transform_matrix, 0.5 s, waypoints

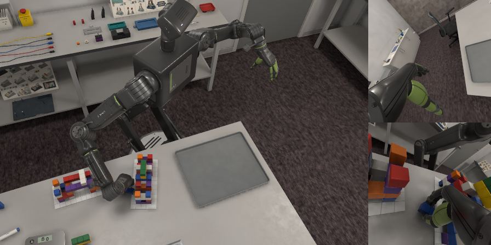R 135 -468 23, 3 2 -100, -38 92 1, 22, tips 15 26 125, 24 64 126, 6 63 126, -10 41 66, -21 39 60. L 367 344 367, 0 0 -100, -100 0 0, 96, tips 15 12 123, 21 -106 124, 4 -106 125, -13 -107 122, -28 -104 102. Base. Camera 700 -839 1469, -33 49 -81, 79 61 6
right matrix: -0.924 -0.381 0.026 0.135 -0.380 0.925 0.025 -0.468 -0.033 0.013 -0.999 0.023; gripper: 0.022; thumb: 0.015 0.026 0.125; index: 0.024 0.064 0.126; middle: 0.006 0.063 0.126; ring: -0.010 0.041 0.066; little: -0.021 0.039 0.060
left matrix: 0.000 -1.000 -0.001 0.367 -1.000 0.000 -0.001 0.344 0.001 0.001 -1.000 0.367; gripper: 0.096; thumb: 0.015 0.012 0.123; index: 0.021 -0.106 0.124; middle: 0.004 -0.106 0.125; ring: -0.013 -0.107 0.122; little: -0.028 -0.104 0.102
base: 0.000 0.000 0.000

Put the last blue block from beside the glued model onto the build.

right matrix: -0.924 -0.381 0.026 0.135 -0.380 0.925 0.024 -0.468 -0.033 0.013 -0.999 0.026; gripper: 0.004; thumb: 0.018 0.059 0.112; index: 0.022 0.049 0.120; middle: 0.005 0.048 0.118; ring: -0.010 0.041 0.061; little: -0.020 0.040 0.055
